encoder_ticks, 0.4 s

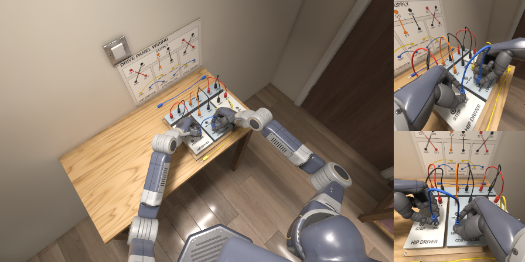R joints 56 57 -79 84 68 -49 31, 588 -170 80, 1 55 -83, 100 -1 0, 2, tips 15 34 124, 16 57 125, 6 45 63, -10 43 56, -22 42 52. L joints -3 41 -30 72 35 -60 25, 584 -98 82, -10 -53 -84, -96 27 -5, 1, tips 16 -34 124, 16 -57 126, 6 -45 63, -10 -43 56, -22 -42 51. Torso joints 552. Base. Camera 156 30 957, 44 -12 -89, -33 -94 -3
2682,2691,1151,3003,2819,1493,2399,2,15,34,124,16,57,125,6,45,63,-10,43,56,-22,42,52,2016,2514,1710,2865,2445,1369,2338,1,16,-34,124,16,-57,126,6,-45,63,-10,-43,56,-22,-42,51,552,0,0,2048

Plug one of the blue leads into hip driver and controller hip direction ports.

2680,2685,1148,2996,2817,1498,2393,0,15,43,121,17,48,123,6,45,64,-11,42,56,-22,42,52,2016,2509,1710,2859,2446,1377,2333,0,16,-42,122,17,-49,123,6,-45,63,-11,-43,56,-21,-41,52,552,0,0,2048
